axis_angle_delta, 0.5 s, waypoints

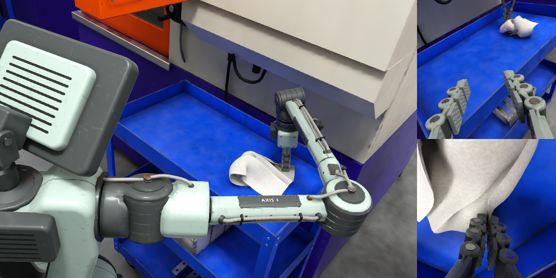R 459 -584 750, 11 -20 -97, 97 -19 14, 2. L 524 -78 883, 11 -90 -42, -99 -12 0, 50. Camera -370 -254 1450, 80 -9 -60, -4 -99 10

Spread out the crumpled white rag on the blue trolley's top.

right position: -0.3 1.7 3.2; rotation: -0.34 -0.90 0.25 7.6; gripper: 0.5
left position: 0.0 0.0 0.0
